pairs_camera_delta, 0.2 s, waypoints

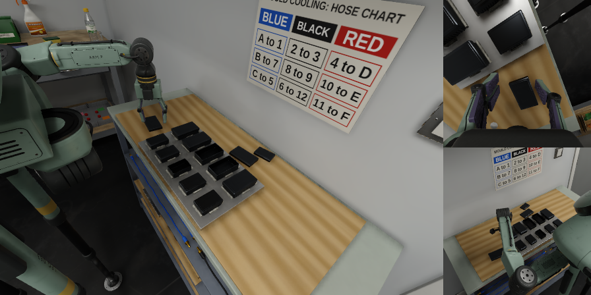R -267 -119 808, -7 76 65, -98 6 -17, 69. Base. Camera 1392, 7 -75 -65

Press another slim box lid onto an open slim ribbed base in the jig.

position x=-19 y=-22 z=+29 rotation rx=+1.5 ry=-10.8 rz=-9.3 | base forward=+0 left=+0 turn_left=+0.0
